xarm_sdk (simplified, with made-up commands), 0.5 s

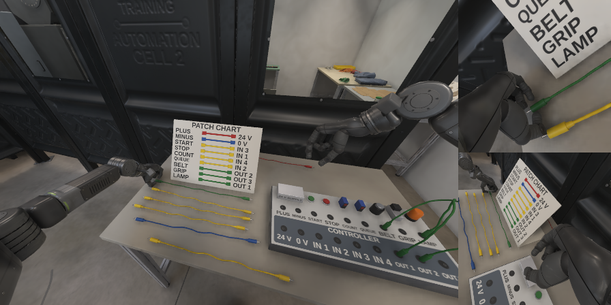R 448 -252 1102, -19 28 -94, 85 52 -2, 12, tips 15 27 124, 15 66 125, 6 44 74, -10 41 66, -21 39 60. L 630 362 799, 0 0 -100, -97 24 0, 12, tips 17 -28 106, 17 -66 108, 6 -44 74, -10 -40 66, -21 -40 59. Base. Head 0 34. Camera 106 0 1384, 79 0 -61, 0 -100 0
right.set_servo_cartesian([448.5, -252.4, 1102.2, -178.8, -20.0, 121.2])
right.set_gripper_position(110)
right.move_thumb(15.0, 27.5, 124.2)
right.move_index(14.8, 66.3, 125.2)
right.move_middle(6.4, 43.6, 74.2)
right.move_ring(-9.7, 40.5, 66.3)
right.move_little(-21.4, 38.9, 59.7)
left.set_servo_cartesian([629.8, 361.7, 799.4, -179.8, 0.1, -103.8])
left.set_gripper_position(107)
left.move_thumb(17.4, -28.0, 106.4)
left.move_index(17.5, -66.4, 107.9)
left.move_middle(6.4, -43.7, 73.9)
left.move_ring(-9.6, -40.1, 66.2)
left.move_little(-21.1, -39.5, 59.3)
base.move(0.0, 0.0, 0.0)
head.move(-0.1, 34.5)

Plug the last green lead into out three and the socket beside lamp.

right.set_servo_cartesian([448.6, -252.2, 1102.2, -178.9, -20.1, 121.2])
right.move_thumb(15.1, 27.6, 124.2)
right.move_index(14.6, 66.3, 125.1)
right.move_middle(6.3, 43.7, 73.6)
right.move_ring(-9.7, 40.6, 65.6)
right.move_little(-21.0, 39.0, 59.0)
left.set_servo_cartesian([629.8, 361.7, 798.4, -179.8, 0.1, -103.8])
left.set_gripper_position(44)
left.move_thumb(17.4, -33.0, 106.4)
left.move_index(18.0, -60.3, 107.9)
left.move_middle(6.4, -43.8, 74.0)
left.move_ring(-9.6, -40.1, 66.3)
left.move_little(-21.7, -39.6, 58.8)
base.move(-0.1, 0.1, 0.0)
head.move(-0.2, 34.5)
